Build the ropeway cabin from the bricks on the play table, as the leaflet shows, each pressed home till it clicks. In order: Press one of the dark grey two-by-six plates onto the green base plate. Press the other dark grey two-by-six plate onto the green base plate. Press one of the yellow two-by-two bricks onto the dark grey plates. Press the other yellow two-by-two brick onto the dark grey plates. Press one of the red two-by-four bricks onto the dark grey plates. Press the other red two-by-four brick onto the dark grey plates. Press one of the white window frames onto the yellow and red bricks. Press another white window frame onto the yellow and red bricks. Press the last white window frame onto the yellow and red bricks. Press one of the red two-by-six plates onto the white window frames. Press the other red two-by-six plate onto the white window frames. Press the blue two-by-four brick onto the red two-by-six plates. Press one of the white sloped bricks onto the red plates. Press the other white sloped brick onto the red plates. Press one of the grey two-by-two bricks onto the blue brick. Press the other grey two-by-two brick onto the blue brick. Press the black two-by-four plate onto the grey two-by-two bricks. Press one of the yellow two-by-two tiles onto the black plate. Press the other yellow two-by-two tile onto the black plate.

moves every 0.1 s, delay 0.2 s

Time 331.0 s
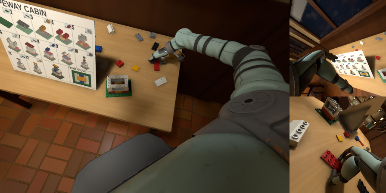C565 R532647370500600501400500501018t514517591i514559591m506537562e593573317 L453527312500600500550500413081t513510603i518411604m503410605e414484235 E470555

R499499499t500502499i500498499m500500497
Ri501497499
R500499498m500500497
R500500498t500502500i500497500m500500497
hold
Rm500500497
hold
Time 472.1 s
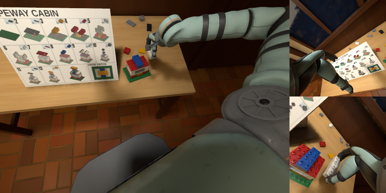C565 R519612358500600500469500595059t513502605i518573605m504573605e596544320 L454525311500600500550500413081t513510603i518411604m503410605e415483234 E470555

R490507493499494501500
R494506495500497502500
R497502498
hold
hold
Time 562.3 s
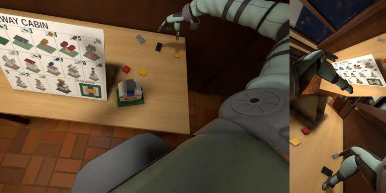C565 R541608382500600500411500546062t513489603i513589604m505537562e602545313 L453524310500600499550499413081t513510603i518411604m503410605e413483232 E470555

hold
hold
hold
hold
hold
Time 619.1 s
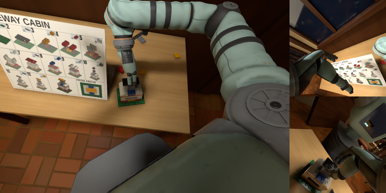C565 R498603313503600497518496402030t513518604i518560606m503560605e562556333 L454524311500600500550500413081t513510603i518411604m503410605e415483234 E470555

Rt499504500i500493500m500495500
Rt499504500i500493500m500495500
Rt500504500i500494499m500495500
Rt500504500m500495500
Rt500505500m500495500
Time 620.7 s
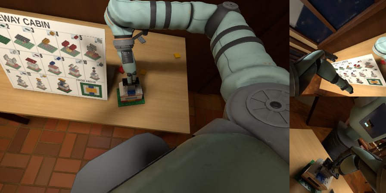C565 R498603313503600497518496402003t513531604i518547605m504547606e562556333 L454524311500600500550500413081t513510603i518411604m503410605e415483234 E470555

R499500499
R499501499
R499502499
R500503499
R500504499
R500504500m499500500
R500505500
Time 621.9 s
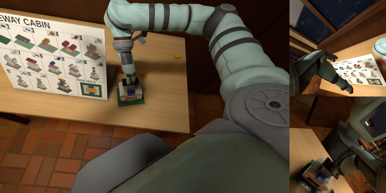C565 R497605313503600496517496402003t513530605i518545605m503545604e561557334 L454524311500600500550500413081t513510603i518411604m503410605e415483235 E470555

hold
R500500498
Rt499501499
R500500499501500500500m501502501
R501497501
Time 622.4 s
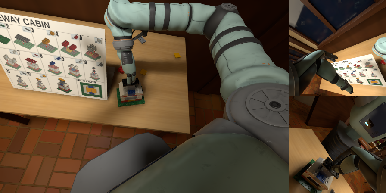C565 R498605313503600496517496402003t513532605i518547606m503547605e561557333 L454524311500600500550500413081t513510603i518411604m503410605e415483234 E470555

R502493503501501501500
R506490510502504501500t500499500m500501500
R510490518502507501500m499499500
R514494526502510502500i500499499m499499499
R517500532502513502500
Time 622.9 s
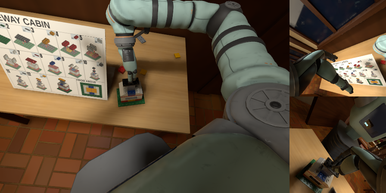C565 R499602315502600498515498401003t512533604i518548606m504548606e564555333 L454524311500600500550500413081t513510603i518411604m503410605e415483234 E470555

R517508535502515501500
R516516535501515500500
R514525533501515500500
R511532530501515500500
R509537524501514500500
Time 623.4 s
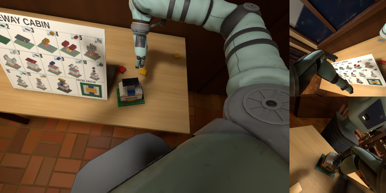C565 R507605333500600500490500401003t512532604i518547605m503547605e574554331 L454524311500600500550500413081t513510603i518411604m503410605e415483234 E470555

R508539518501512500500
R506536513501510500500
R504532509502507500500
R502524506502504500500
R500515503501503500500
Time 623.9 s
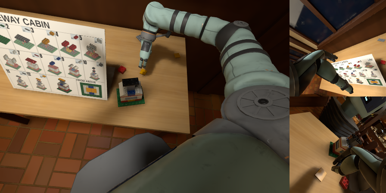C565 R513625346500600500466499406003t512532604i518547605m503547605e575565328 L454524311500600500550500413081t513510603i518411604m503410605e415483234 E470555

R499507500
hold
hold
hold
Ri500502501
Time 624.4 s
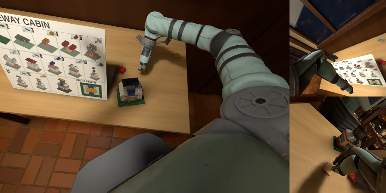C565 R513634349500600501461501408003t512532604i518547605m503547605e574570327 L454524311500600500550500413081t513510603i518411604m503410605e415483234 E470555

Rt500493502i500510503m501496497
Rt500478503i498525503m501488483
Rt500465501i497535500m502487468
Rt501465497i496532496m501494464
Rt501476496m501500476
Ri498509497
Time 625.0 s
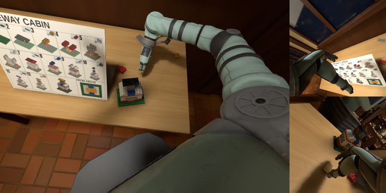C565 R513634349500600501461501408035t512507607i516575608m504534581e574570327 L454524311500600500550500413081t513510603i518411604m503410605e415483234 E470555

Rm500501496
hold
hold
Rm500500499
hold
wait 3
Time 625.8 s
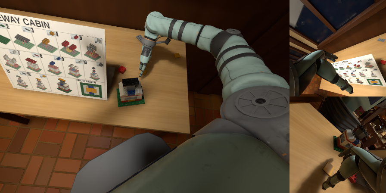C565 R513634349500600501461501408060t513490603i513588604m505536563e574570327 L454524311500600500550500413081t513510603i518411604m503410605e415483234 E470555

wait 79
R500501499t500508500i500495501
R500504499t500512497i500490496
R500506499t500515491i500488492
R499507498t500513487i500490489
R498507498t500510489i500491488
R498506499t500503499i500498500
R499505499t500510499i501490498m500500498
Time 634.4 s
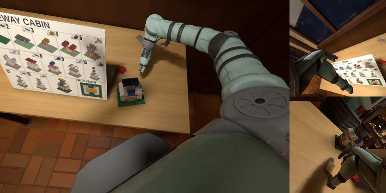C565 R513637349500600501461501408037t513506597i513573598m505536563e573572327 L454524311500600500550500413081t513510603i518411604m503410605e415483234 E470555

R499504499t500502499i500498498m500501500
Ri500500495m500500501
Ri499502497m500500501
hold
hold
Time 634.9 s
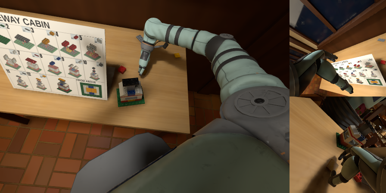C565 R512640349500600501461501408025t513513592i514566592m505537562e572574327 L454524311500600500550500413081t513510603i518411604m503410605e415483234 E470555

R501503498
R501507498
R501506499
R500504500
hold
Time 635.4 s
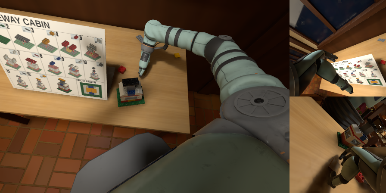C565 R513643349500600501461501408027t513512591i513567591m505537563e572575326 L454524311500600500550500413081t513510603i518411604m503410605e415483234 E470555

hold
hold
R500499498
hold
R500499499
R500500499
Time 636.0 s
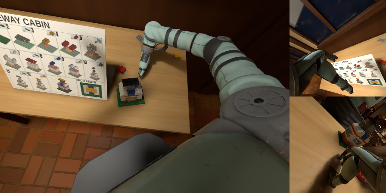C565 R513644349500600501461501408027t513512591i513567591m505537563e571576326 L454524311500600500550500413081t513510603i518411604m503410605e415483234 E470555

hold
R500498499
Ri500500501
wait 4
Rt500504500i500496500
Rt500505500i500495500
hold
Ri500495500
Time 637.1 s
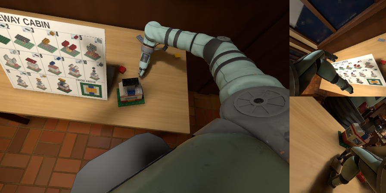C565 R513644349500600501461501408026t513512591i513566592m505537563e571576326 L454524311500600500550500413081t513510603i518411604m503410605e415483234 E470555

Ri500495500
Rt500501500i500495500
Rt500496500i501495500
Rt500500499i500499499
R500499499t500502499i500499499m500500497
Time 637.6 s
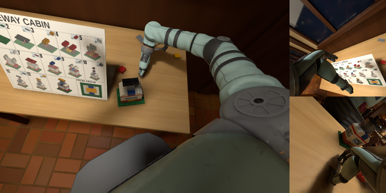C565 R513644349500600501461501408019t513517591i514559592m505537563e571576326 L454524311500600500550500413081t513510603i518411604m503410605e415483234 E470555

hold
R499499499t500504500i500498500
Ri500497500m500500497
R500499498
Rt501503499m500500497
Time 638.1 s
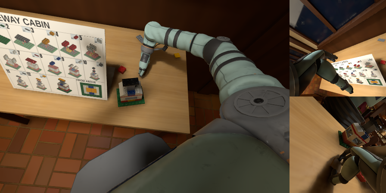C565 R513644349500600501461501408017t513517591i514558591m505537560e571576326 L454524311500600500550500413081t513510603i518411604m503410605e415483234 E470555

R500500499t501502499
hold
hold
R500499499
hold
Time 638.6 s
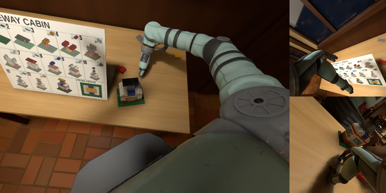C565 R513644349500600501461501408017t514518591i514558591m505537556e571576326 L454524311500600500550500413081t513510603i518411604m503410605e415483234 E470555

hold
R500493498
R499488498
R494484499500498500500
R486481499500496500500
R471482499500493500500
R458486499500490500500
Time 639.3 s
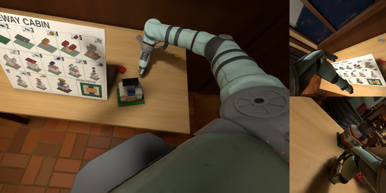C565 R512640349500600501463501407017t514518591i514558592m505537556e571574327 L454524311500600500550500413081t513510603i518411604m503410605e415483234 E470555

R452491499500488500500t499503499i501495499m500501499
R454496499500488500500
R465501498501491500500
R477504498501494500500
R489505499
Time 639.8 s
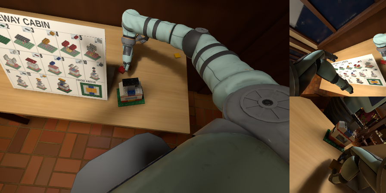C565 R491635349499600500481500402017t514519591i514558592m505537556e548573329 L454524311500600500550500413081t513510603i518411604m503410605e415483234 E470555

R498504499
R501502498
hold
hold
R500498499
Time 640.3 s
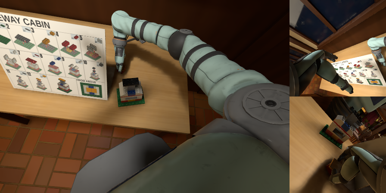C565 R484637349499600500486500401017t514519591i514558592m505538556e539574328 L454524311500600500550500413081t513510603i518411604m503410605e415483234 E470555

hold
hold
hold
Rt500502499i500496498
Rt500501499i500498499
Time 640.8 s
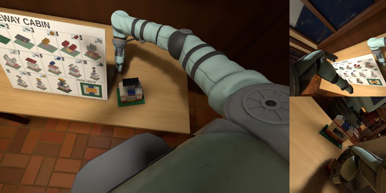C565 R484637349499600500486500401017t514519591i514558592m505538556e539574328 L454524311500600500550500413081t513510603i518411604m503410605e415483234 E470555

Rt500499500i500501500
hold
Rt500498500i500502500
Rt500497500i500503500
Rt499493500i499508500m500499503
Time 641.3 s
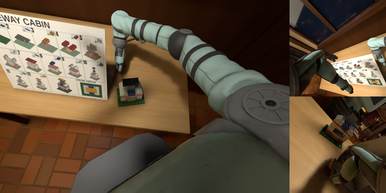C565 R484637349499600500486500401017t513518591i514558592m505538556e539574328 L454524311500600500550500413081t513510603i518411604m503410605e415483234 E470555

Ri499508500m500499504
Ri499506499m500500505
Rm500500504
hold
Rm500500502
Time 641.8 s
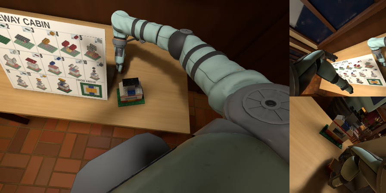C565 R484637349499600501486500401028t513511591i513567592m505537559e539574328 L454524311500600500550500413081t513510603i518411604m503410605e415483234 E470555

hold
R501498499
R502497499
R502494499
R501490498500501500500
R500486498500502500500
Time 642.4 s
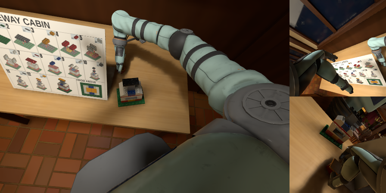C565 R485637349499600501486500401029t513511591i513567591m505537562e540574328 L454524311500600500550500413081t513510603i518411604m503410605e415483234 E470555

R501484499500502500500
R501487499
R501491499
R500494499
hold
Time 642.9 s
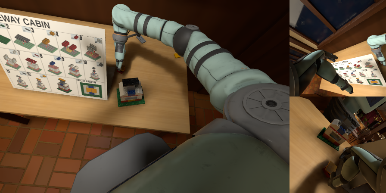C565 R485631349499600501484501401029t513511591i513567591m505537562e543571330 L454524311500600500550500413081t513510603i518411604m503410605e415483234 E470555

R500498498
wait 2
Rt501500501i500502503m500500502
Rt502495508i500508510m499502515
Rt501487512i502516513m498518534
Rt499482510i504517509m499537538
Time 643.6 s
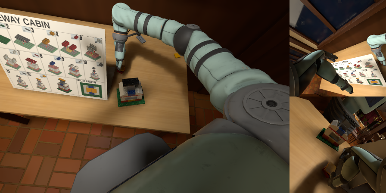C565 R485630349499600501484500401030t513510592i513569593m505537564e543571330 L454524311500600500550500413081t513510603i518411604m503410605e415483234 E470555

Rt501484505i505513503m499546528
Rt500490501m500538511
Rt500496500
Rt499498500m500510499
hold
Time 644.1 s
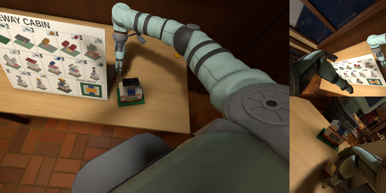C565 R485630349499600500484500401081t514490603i518590604m503584606e543571330 L454524311500600500550500413081t513510603i518411604m503410605e415483234 E470555

Rm500502500
Rt500502500i500495501m500498500
R500500499t500507501i500488501m500492500
R500502499500499500500t499512501i500484501m500488500
R500503499500498500500t499515501i500487500m500488500
R500504499501497500500t500514500i500494500m500488500
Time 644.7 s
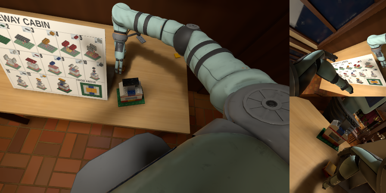C565 R485630349499600500484500401081t513492604i518584605m504587605e543571330 L454524311500600500550500413081t513510603i518411604m503410605e415483234 E470555

R500506499t500505500i500495500m500495500
R500507498500499500500t500505500m500495500
R500506498500499500500t500503500i500497500m500499500
R500505499t500501500i500499500
Rt500502500i500499500m500499500
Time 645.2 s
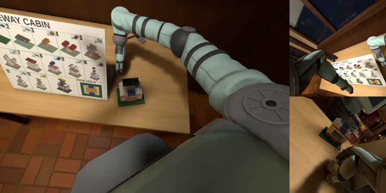C565 R485634349499600501487500401053t513507604i518570605m504573605e540573329 L454524311500600500550500413081t513510603i518411604m503410605e415483234 E470555

Rt500501500i500501500m500498500
Ri500501500
hold
Rt500501500i500498500m500498500
Rt500505500i500495500m500495500
Ri500495500
Ri500495500m500495500
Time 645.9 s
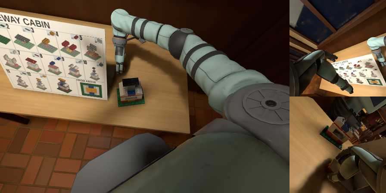C565 R485636349499600501488501401047t513510604i518569605m504569605e539574328 L454524311500600500550500413081t513510603i518411604m503410605e415483234 E470555

Rt500504500i500495500m500495500
Rt500504500i500495500m500495500
Rt500504500i500495500m500495500
Rt500504500i500495500m500495500
Rt500504500i500496500m500495500
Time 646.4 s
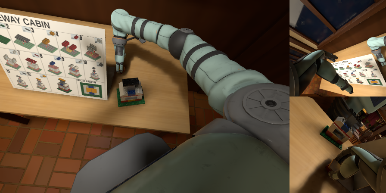C565 R485636349499600501488501401033t513516604i518561605m504561605e539574328 L454524311500600500550500413081t513510603i518411604m503410605e415483234 E470555

Rt499500500i501500500m500499500
Rt500505499i500498499m500499499
Rt501511498i500494499m500498499
Rt501515496i499492498m500496498
Rt501513497
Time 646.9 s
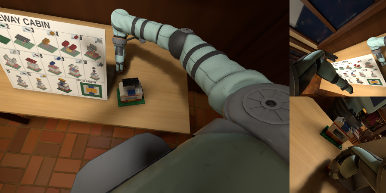C565 R485636349499600501488501401029t513517605i518559605m504559605e539574328 L454524311500600500550500413081t513510603i518411604m503410605e415483234 E470555

Rt501513497i499491498m500494498
hold
Rm500494499
hold
hold
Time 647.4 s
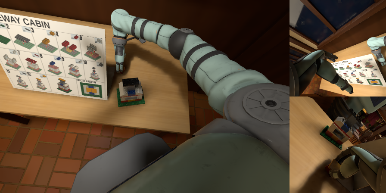C565 R485636349499600501488501401027t513519604i517558605m504559605e539574328 L454524311500600500550500413081t513510603i518411604m503410605e415483234 E470555

R501494498
R503487497500499500500
R506478495499498500500
R509470492499497499500
R513463488500496499500
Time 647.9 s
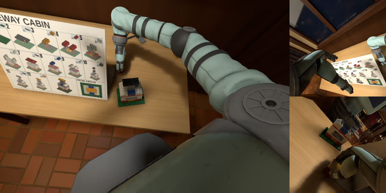C565 R485632348499600501489501401027t513519604i517558605m503558605e541573329 L454524311500600500550500413081t513510603i518411604m503410605e415483234 E470555

R516459485499494500500
R518460480499493500500
R517463475499492500500
R512466470499492500500
R506470465499492499500
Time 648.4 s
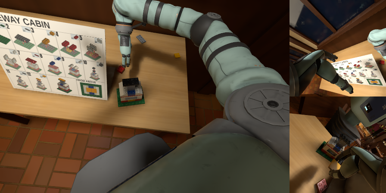C565 R493613340500600501499501400027t513519604i517558605m503558605e555563333 L454524311500600500550500413081t513510603i518411604m503410605e415483234 E470555

R501477460498492499500
R498485458498492499500
R497493460499493500500
R496500465499495500500
R497503475499496500500
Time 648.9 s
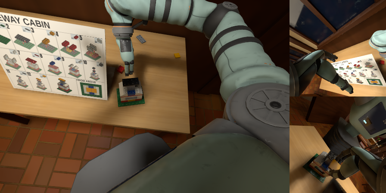C565 R495601321500600501514501401027t513519604i517558605m503558605e561556334 L454524311500600500550500413081t513510603i518411604m503410605e415483234 E470555

R499503485
R500501492
R500499497499500500500
hold
Rt500513497i500491498
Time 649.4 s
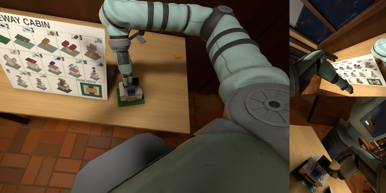C565 R494602311500600500519500402027t513519604i517558605m503558605e559558333 L454524311500600500550500413081t513510603i518411604m503410605e415483234 E470555

R500499499
R500501499
R500503499500499500500
R500504499
R500504499
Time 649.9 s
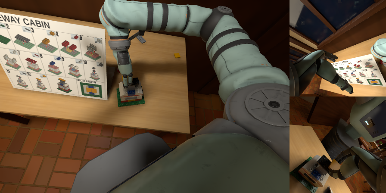C565 R494603311500600499519499402027t513519604i517558605m503558605e559559333 L454524311500600500550500413081t513510603i518411604m503410605e415483234 E470555

R500502499
hold
hold
R499498500
hold
R500500500
